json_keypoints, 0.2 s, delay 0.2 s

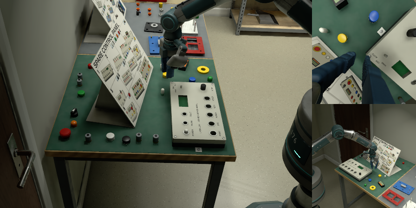R 579 -384 80, -1 1 -100, -36 93 1, 23. Base. Camera 784 797 911, -10 -76 -64, -99 10 4
{"arm": {"points": [580.1, -385.5, 200.1, 586.9, -404.7, 79.9, 571.5, -364.2, 80.4]}, "base": [0.0, 0.0, 0.000]}

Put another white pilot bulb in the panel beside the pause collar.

{"arm": {"points": [589.5, -485.3, 191.3, 595.4, -506.2, 71.3, 583.1, -464.6, 71.3]}}
